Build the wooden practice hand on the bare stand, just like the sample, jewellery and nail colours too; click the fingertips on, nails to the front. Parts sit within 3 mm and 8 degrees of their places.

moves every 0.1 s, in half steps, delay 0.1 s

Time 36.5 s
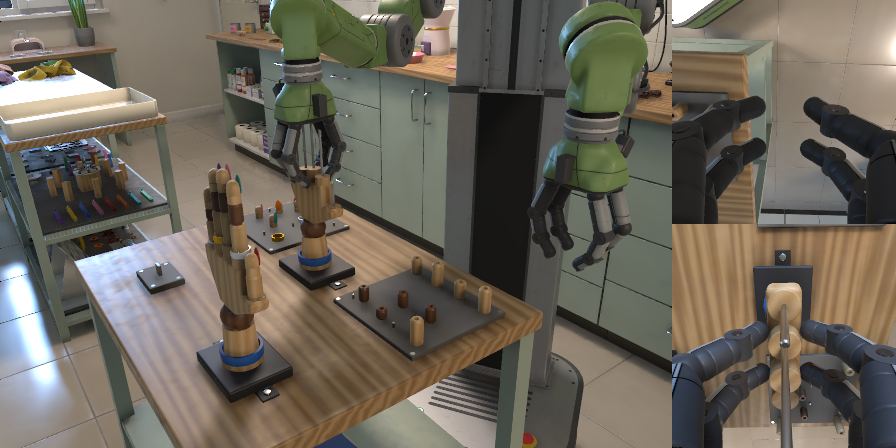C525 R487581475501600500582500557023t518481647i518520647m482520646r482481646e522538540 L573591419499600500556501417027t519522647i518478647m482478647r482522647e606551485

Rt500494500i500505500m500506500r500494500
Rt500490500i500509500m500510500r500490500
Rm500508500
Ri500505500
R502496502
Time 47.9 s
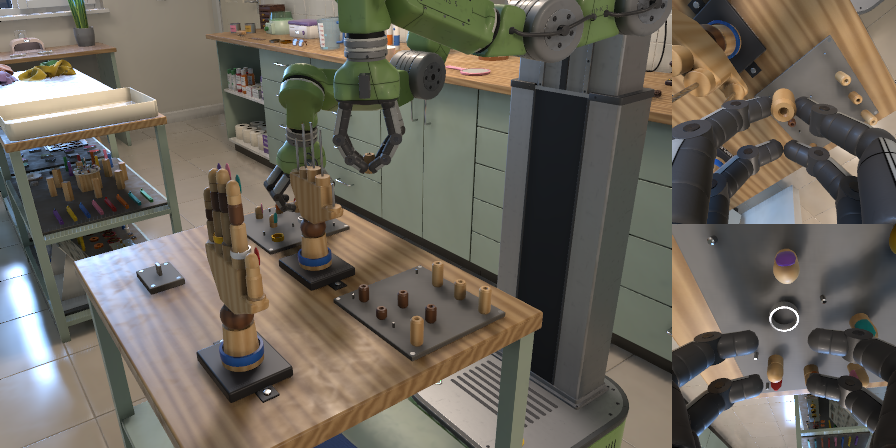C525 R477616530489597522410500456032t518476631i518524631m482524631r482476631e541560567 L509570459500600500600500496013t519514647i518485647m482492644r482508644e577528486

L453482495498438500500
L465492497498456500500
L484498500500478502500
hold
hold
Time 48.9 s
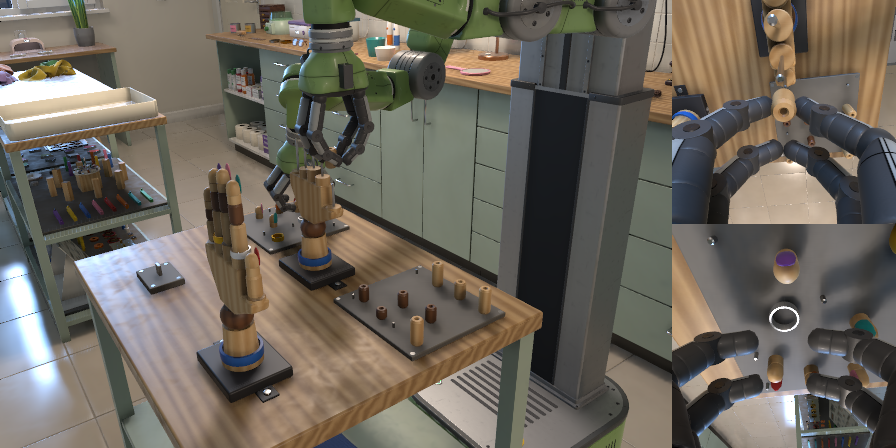C525 R477616530490597522410500456032t518476631i518524631m482524631r482476631e541560567 L498568457500600500590500544013t519514647i518485647m482492644r482508644e569522484

L506524501
L504526501
L502534502
L502542502t500496499i500506498
L500538502t500499500i500502500
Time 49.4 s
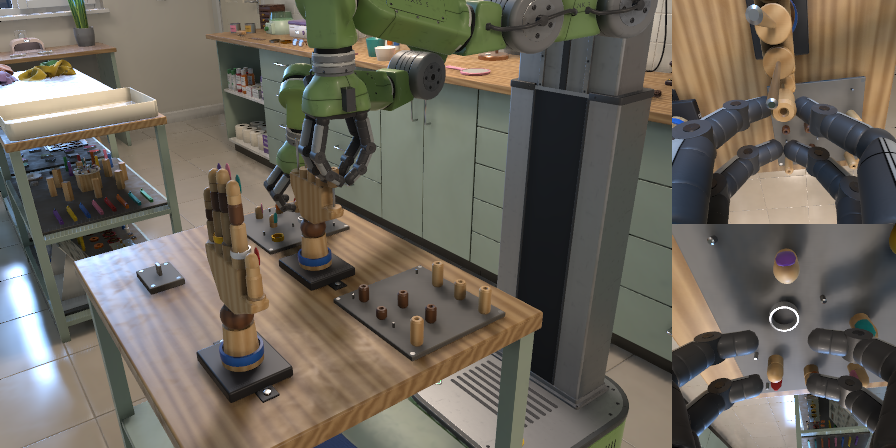C525 R477616530489597522410500456032t518476631i518524631m482524631r482476631e541560568 L499576457500600500590500544013t519514647i518485647m482492644r482508644e570526485

L500530502t500501500i500499500m500499500r500501500
L502516500t500501500i500499500m500498500r500502500
Lt500502499i500498499m500497500r500503500
Lt500502499i500497499m500497500r500503500
L502498502t500505500i500494500m500493501r500507501
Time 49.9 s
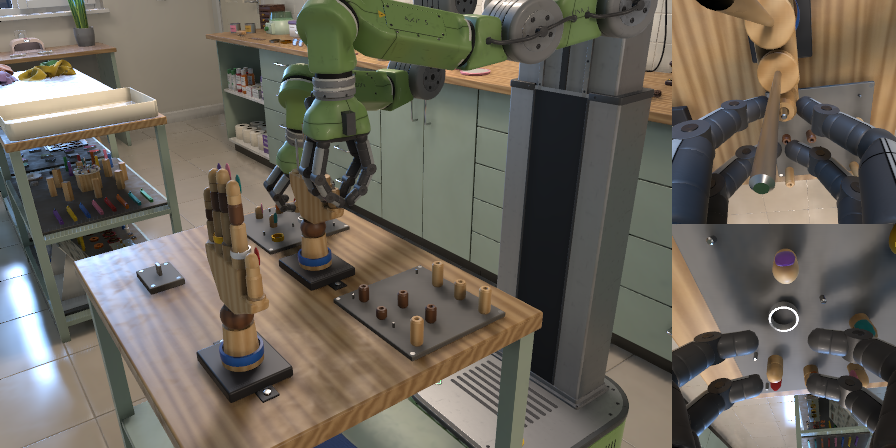C525 R477616530490597522410500456032t518476631i518524631m482524631r482476631e541560567 L498583457500600500590500544016t519516647i518483647m482490644r482509644e570529485

Lt500506500m500491501r500509501
Li500497500m500491502r500509502
Li500499500
L504500497m500496501r500504501
L516502475500504500500
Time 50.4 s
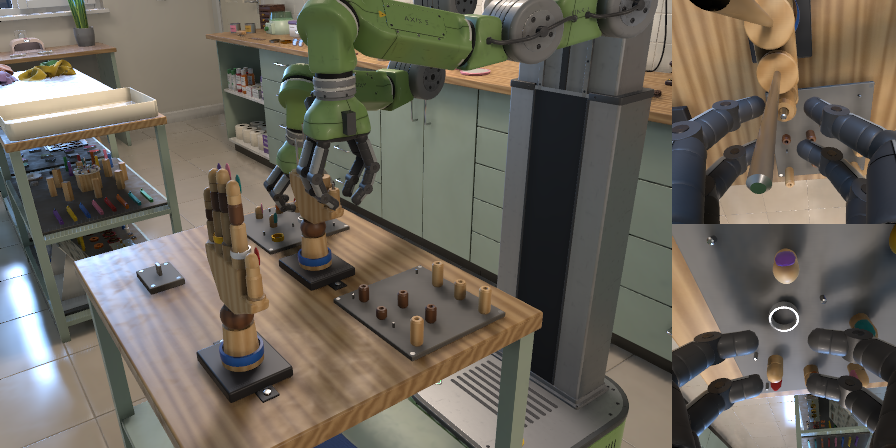C525 R477616530490597522410500456032t518476631i518524631m482524631r482476631e541560567 L498583457500600500590500544028t519522646i518478647m482480646r482519646e570529485

L533504448500508500500
L546516420500512500500
L557530400500516500500
Re498498498 L562542393500518500500e520530458
L562548393498518500500
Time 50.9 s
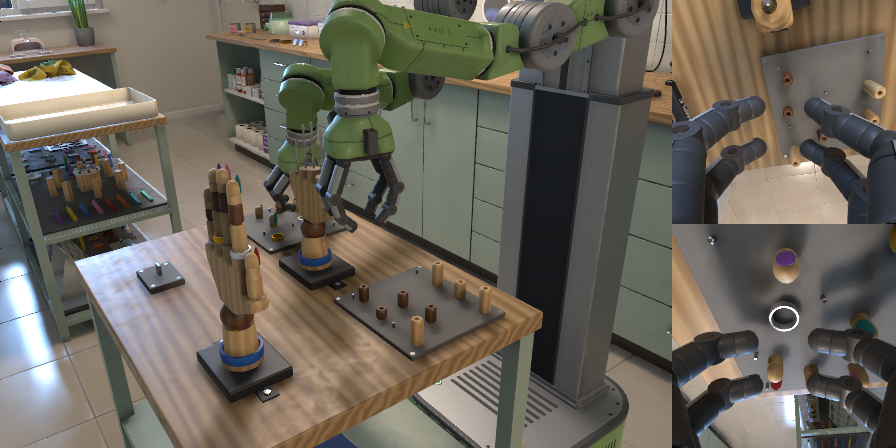C525 R477616530490597522410500456032t518476631i518524631m482524631r482476631e541560567 L507587441500600500593500536028t519522646i518478647m482478646r482521646e574532479

L559554398498516500500
L556556404498516500500
L542552429498512500500
L526544458498508500500
L511526482
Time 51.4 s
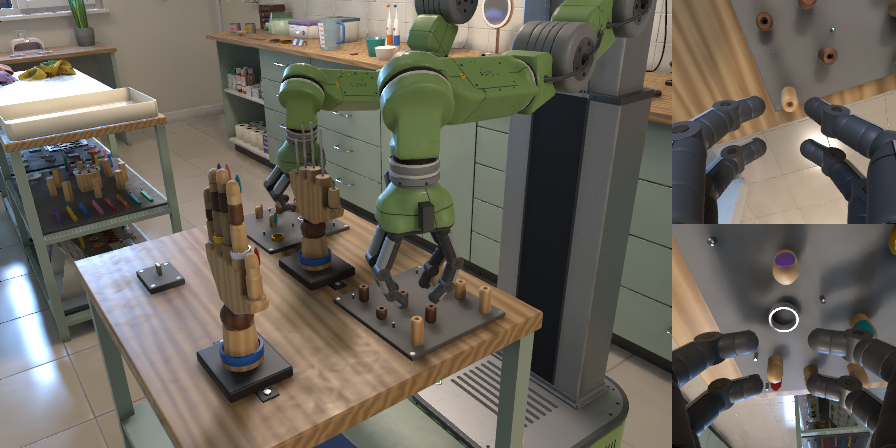C525 R477616529489597522410500456032t518476631i518524631m482524631r482476631e541559568 L522602414500600501598500522028t519522646i518478647m482478646r482521646e578538467

hold
hold
hold
hold
hold
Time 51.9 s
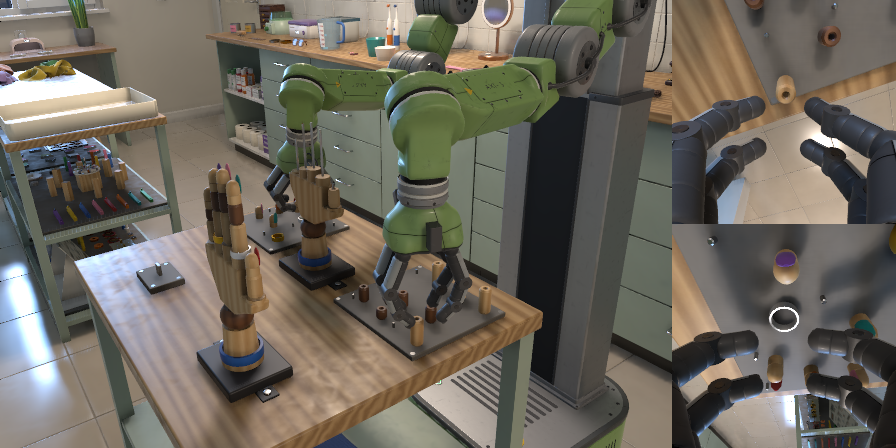C525 R477616530489597522410500456032t518476631i518524631m482524631r482476631e541559568 L523606412500600500598500520028t519522646i518478647m482478646r482521646e578539466

hold
L500498502
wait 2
L503518504
L503538504500502500500t500498500i500503500m500502500r500498500
L503540504t500492500i500505500m500508500r500496500
L500530502500500502500t500493500m500504500r500496500
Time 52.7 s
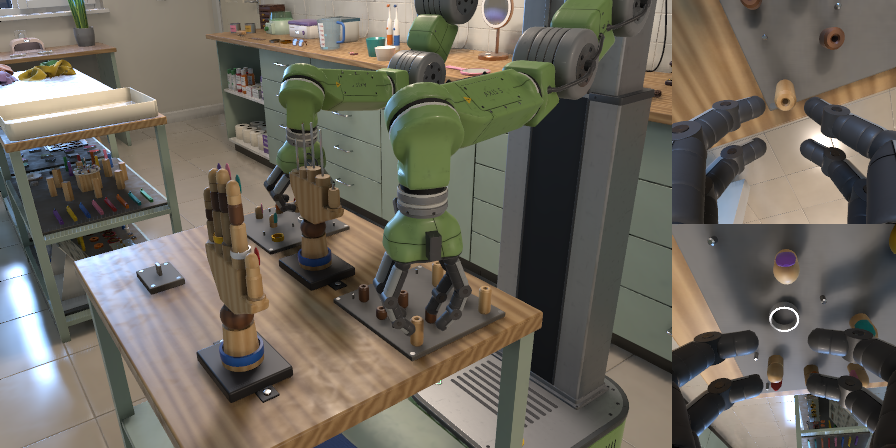C525 R477616530489597522410500456032t518476631i518524631m482524631r482476631e541559568 L523610412500600500598500519027t519522646i518478647m482479646r482521646e578540466

L500516502i500505500m500505500r500496500
Lt500496500i500505500m500505500r500496500
Li500505500r500496500
Lt499500500i500501500m500501500r500498500
Lt500497498i500506497m500504498r500496498
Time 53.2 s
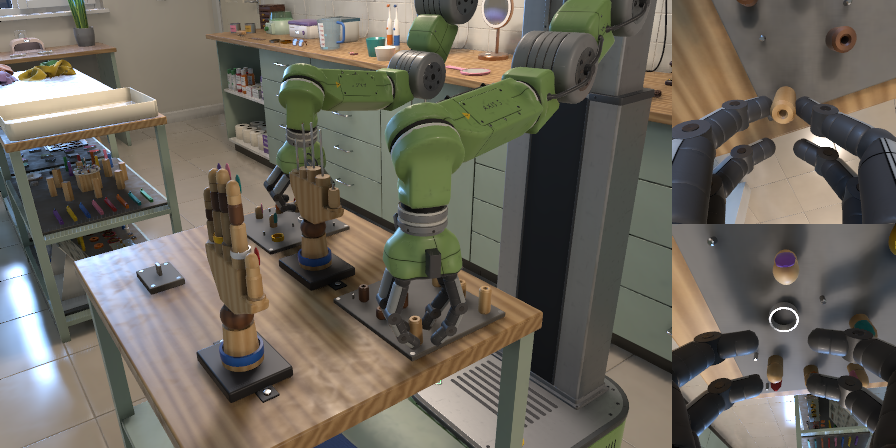C525 R477616530489597522410500456032t518476631i518524631m482524631r482476631e541559568 L523614412500600500598500519014t519514647i518484647m482487647r482515646e578541466

Lt500496498i500507497m500504498r500496498
Lt500494498m500505498r500495498
L502494502
L501476504
L496454511
